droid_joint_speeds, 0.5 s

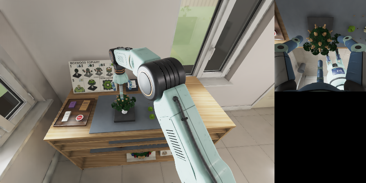R joints -8 38 61 -1 73 143, 604 87 1029, 0 0 -100, -70 -71 0, 103, tips 0 -60 147, 52 30 147, -52 30 146. Torso joints 269. Base. Head -20 42. Camera 51 181 1526, 70 -25 -67, -34 -94 0

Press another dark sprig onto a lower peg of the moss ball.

[0.00, 0.02, 0.05, 0.00, -0.06, 0.03, 0.27, 0.000, 0.000, 0.000, 0.000, 0.000, 0.000, 0.000, 0.000, 0.000, 0.000, 0.000, 0.000, 0.000, 0.00, 0.00]
